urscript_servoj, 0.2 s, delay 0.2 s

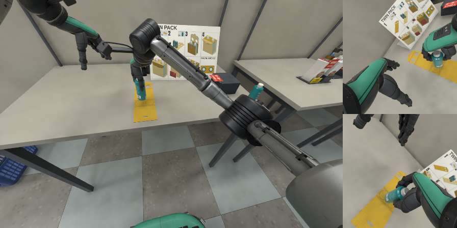R joints 84 12 -52 84 39 -89 37, 635 19 108, 0 1 -100, 97 25 0, 31, tips 14 22 124, 24 67 125, 6 69 125, -11 43 56, -22 42 51. L joints 94 27 -41 68 63 -91 -1, 678 162 193, -5 0 -100, -87 50 4, 96, tips 15 12 123, 21 -106 124, 4 -106 125, -13 -107 122, -28 -104 102. Torso joints 155. Base. Head -12 32. Camera 193 -17 375, 68 -17 -72, -19 -98 5
servoj([1.4602, 0.2098, -0.9114, 1.4581, 0.6788, -1.5600, 0.6533]) # right
rq_move(172) # right
set_thumb([0.014, 0.022, 0.124]) # right
set_index([0.024, 0.067, 0.125]) # right
set_middle([0.006, 0.069, 0.125]) # right
set_ring([-0.011, 0.043, 0.056]) # right
set_little([-0.022, 0.042, 0.051]) # right
servoj([1.6321, 0.4637, -0.7220, 1.1946, 1.0935, -1.5830, -0.0093]) # left
rq_move(0) # left
set_thumb([0.015, 0.012, 0.123]) # left
set_index([0.021, -0.106, 0.124]) # left
set_middle([0.004, -0.106, 0.125]) # left
set_ring([-0.013, -0.107, 0.122]) # left
set_little([-0.028, -0.104, 0.102]) # left
set_torso([0.155])
set_base([0.000, 0.000, 0.0000])
set_head([-0.2011, 0.5592])

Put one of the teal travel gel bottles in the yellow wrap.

servoj([1.4207, 0.1763, -0.9424, 1.4153, 0.6384, -1.4871, 0.6571]) # right
rq_move(211) # right
set_thumb([0.018, 0.056, 0.113]) # right
set_index([0.021, 0.049, 0.119]) # right
set_middle([0.005, 0.052, 0.118]) # right
set_ring([-0.011, 0.043, 0.055]) # right
servoj([1.6315, 0.4647, -0.7212, 1.1957, 1.0944, -1.5833, -0.0091]) # left
set_base([0.000, 0.000, 0.0001])
